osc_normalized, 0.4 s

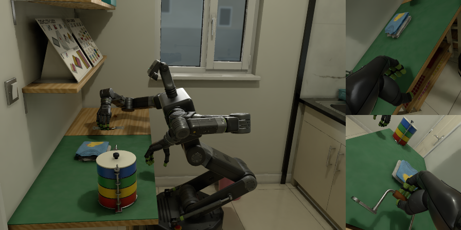R 492 -10 77, 2 22 -98, 7 97 22, 12, tips 16 33 125, 22 61 125, 4 60 126, -13 57 122, -28 57 109. L 228 434 65, 1 -1 -100, -87 50 -1, 50, tips 15 -15 125, 21 -79 126, 4 -80 125, -13 -79 122, -27 -82 109. Base. Camera 353 1663 700, -14 -94 -31, -99 14 3

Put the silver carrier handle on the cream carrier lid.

[-0.043, 0.065, 0.045, 0.142, -0.050, -0.228, 1.00, 0.000, 0.000, 0.000, 0.000, 0.000, 0.000, 0.000, 0.000, 0.000, 0.000, 0.000, 0.000, 0.000, 0.000, 0.000, 0.000, 0.000, 0.000, 0.000, 0.000, 0.000, -0.04, 0.000, 0.000, 0.000, 0.000, 0.000, 0.000, 0.000, 0.000, 0.000, 0.000, 0.000, 0.000, 0.000, 0.000, 0.000, 0.000, 0.000, 0.000]
